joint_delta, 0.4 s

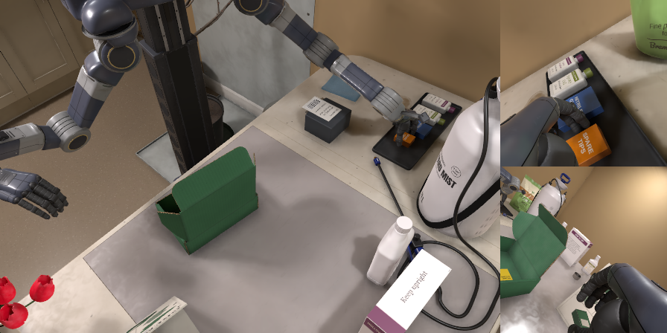R joints 102 47 -31 75 98 -115 -72, 274 -522 1001, 37 29 -88, 69 55 47, 31, tips 15 24 125, 21 70 126, 4 69 125, -13 70 121, -28 72 109. L joints 50 47 -66 59 4 -86 110, 532 484 777, 17 4 -99, 20 -98 0, 54, tips 15 -13 125, 24 -81 126, 7 -81 125, -10 -41 66, -22 -39 59. Torso joints 580. Base. Camera 981 -417 1719, -55 34 -76, 59 81 -6

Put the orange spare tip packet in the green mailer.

R500500500500500500500501t500500500i500500500l500500500 L498497500494498507503493t500496500i500504500m500504500r500500500l500500500 B500500500
